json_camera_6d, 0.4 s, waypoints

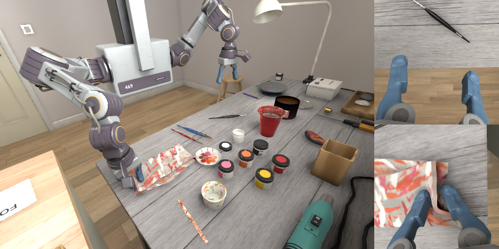R -152 164 519, 18 78 60, -74 51 -44, 14. L 175 -199 771, 6 85 52, -90 27 -34, 72. Base. Camera 419, -6 -85 -52
{"right": {"position": [-0.152, 0.164, 0.519], "rotation": [0.649, 0.367, -0.667, -0.739, 0.511, -0.439], "gripper": 0.014}, "left": {"position": [0.175, -0.199, 0.771], "rotation": [0.427, 0.449, -0.785, -0.902, 0.268, -0.337], "gripper": 0.072}, "base": [0.000, 0.000, 0.000]}

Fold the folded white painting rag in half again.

{"right": {"position": [-0.146, 0.162, 0.524], "rotation": [0.649, 0.364, -0.668, -0.736, 0.521, -0.431], "gripper": 0.006}, "left": {"position": [0.174, -0.199, 0.771], "rotation": [0.427, 0.449, -0.785, -0.902, 0.268, -0.337], "gripper": 0.072}, "base": [0.000, 0.000, 0.000]}
